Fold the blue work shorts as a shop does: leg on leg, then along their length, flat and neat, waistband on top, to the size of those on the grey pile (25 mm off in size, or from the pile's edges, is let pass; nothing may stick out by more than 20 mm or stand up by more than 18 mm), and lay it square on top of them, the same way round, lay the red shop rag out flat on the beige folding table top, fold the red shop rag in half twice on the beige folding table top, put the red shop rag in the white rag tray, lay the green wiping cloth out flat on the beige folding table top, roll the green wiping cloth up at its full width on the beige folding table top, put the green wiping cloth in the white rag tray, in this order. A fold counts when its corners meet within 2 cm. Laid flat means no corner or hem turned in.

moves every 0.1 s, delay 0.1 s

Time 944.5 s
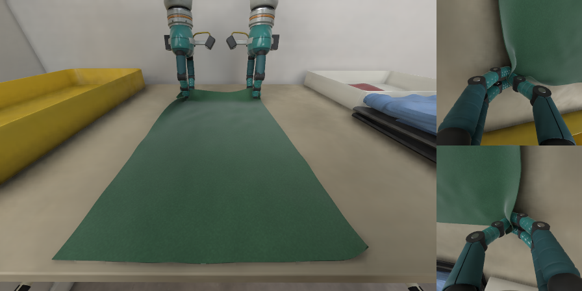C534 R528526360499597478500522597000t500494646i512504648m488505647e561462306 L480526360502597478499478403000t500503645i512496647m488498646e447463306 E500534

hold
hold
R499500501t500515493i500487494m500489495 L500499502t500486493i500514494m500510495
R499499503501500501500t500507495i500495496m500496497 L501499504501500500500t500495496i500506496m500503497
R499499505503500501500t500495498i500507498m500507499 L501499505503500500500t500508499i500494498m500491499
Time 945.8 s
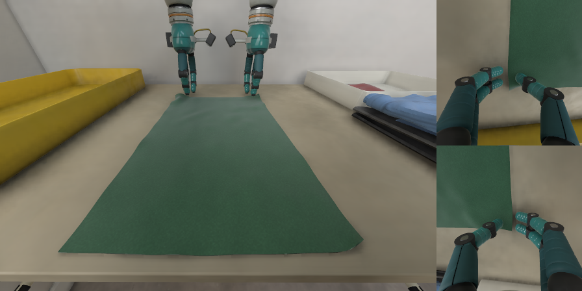C534 R527526367498599490500510599021t500481645i512519646m488518646e562461306 L481525367502599490499490401021t500519645i512482646m488481646e447462307 E500534

R501497504504500500500 L500498504504500500500
R501495503504500500500 L500495503504500500500
R501492502503501500500 L499493503503500500500
R500490502503500500500 L500491502503500500500
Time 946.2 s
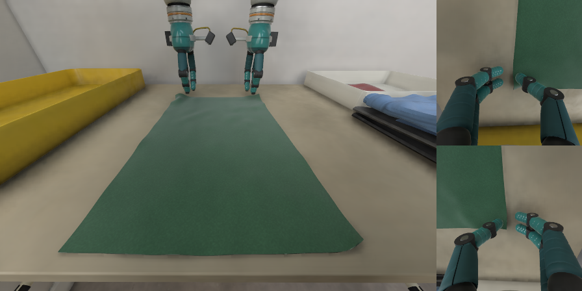C534 R528524369498600496500504600020t500481645i512518646m488518646e565461306 L480524369502600496500496400020t500519645i512482647m488482646e443461307 E500534

R500490502503500500500 L500490501503500500500
R500491501503500500500 L499491500503500500500
R501491500503500500500 L499492499503500500500
R501492499503500500500 L499492499503500500500
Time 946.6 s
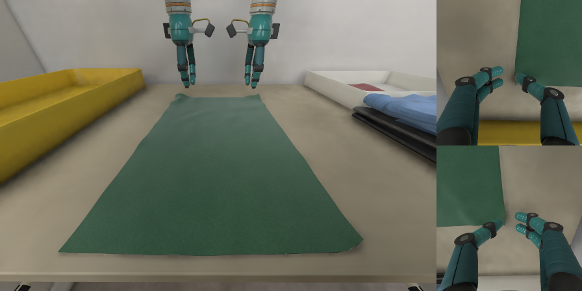C534 R528520370499600500501500600020t500481645i512518646m488518646e568458306 L480520370502600500500500400020t500519645i512482647m488482646e440459307 E500534

R501492499503500500500e509492499 L499492499502500500500e491491499
R501492498502500500500 L499492498502500500500
R501492496502500500500 L499491497503500500500
R501493496503500500500 L498492497503500500500
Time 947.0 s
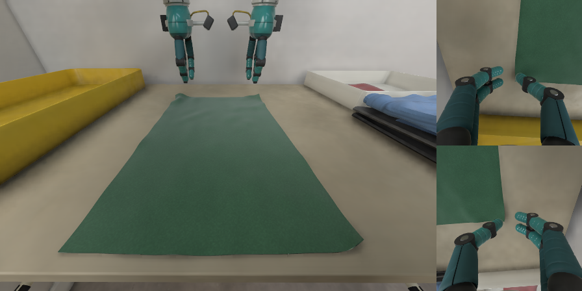C534 R528517369499600504500496600020t500481645i512518646m488518646e572455306 L480516370502600504500504400020t500519645i512482647m488482646e435455306 E500534

R501493497503500500500 L499492496502500500500
R501493496502500500500 L499492496502500500500
R501493496502500500500 L499493496502500500500
R501494497 L500495496502500500500
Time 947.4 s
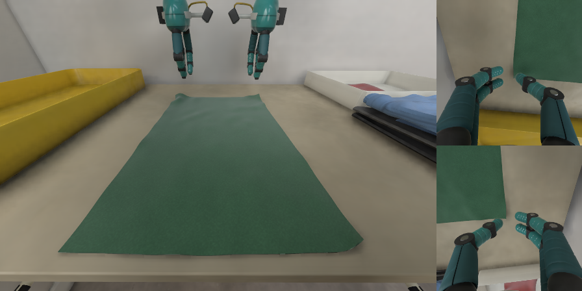C534 R529513367499600509501491600020t500481645i512518646m488518646e577453305 L479513368502600508500508400020t500519645i512482647m488482646e430453306 E500534

R500496497501500500500 L500497497
L500498499
hold
hold
